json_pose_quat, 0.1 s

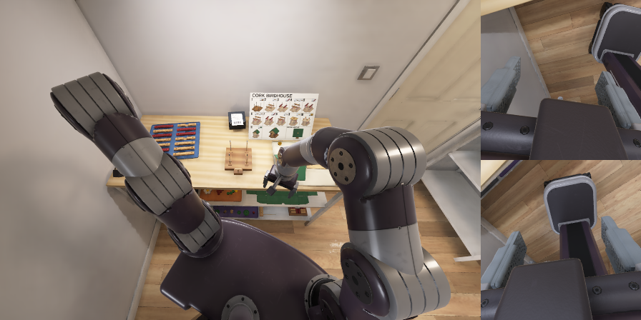R 349 34 251, 0 0 -100, 0 -100 0, 94. L 173 529 279, 0 0 -100, 0 -100 0, 94. Base. Head 26 55. Camera 6 35 889, 52 25 -82, 44 -90 0
{"right": {"position": [0.349, 0.034, 0.251], "rotation": [0.001, 1.000, 0.000, -0.001], "gripper": 0.094}, "left": {"position": [0.173, 0.529, 0.279], "rotation": [0.001, 1.000, 0.000, -0.001], "gripper": 0.094}, "base": [0.000, 0.000, 0.000], "head": [0.458, 0.954]}

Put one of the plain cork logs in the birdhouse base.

{"right": {"position": [0.349, 0.032, 0.250], "rotation": [0.001, 1.000, 0.000, 0.000]}, "left": {"position": [0.174, 0.527, 0.279], "rotation": [0.001, 1.000, 0.000, 0.000]}, "base": [-0.004, 0.008, -0.017]}
